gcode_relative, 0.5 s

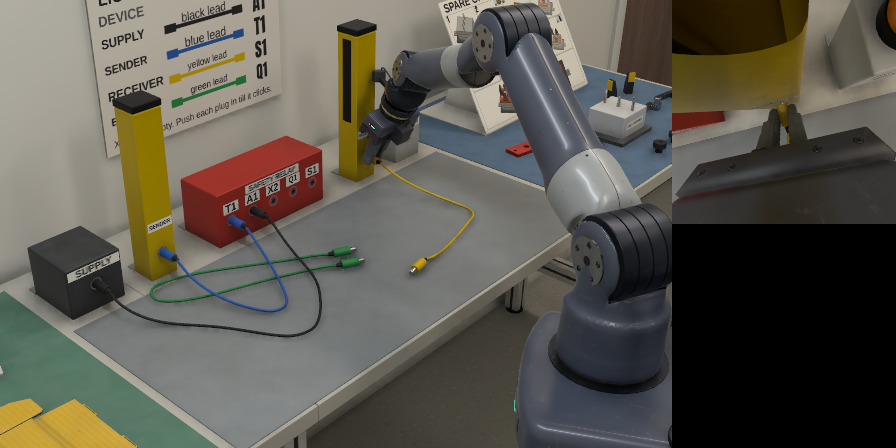R 520 -533 854, 40 -21 -89, -48 -88 0, 14. Base. Camera 147 1142 1660, 23 -84 -49, -97 -25 -1

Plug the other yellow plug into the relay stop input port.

G91 G1 X-2.6 Y0.5 Z3.5 A0.0 B0.0 C0.0 S30.7
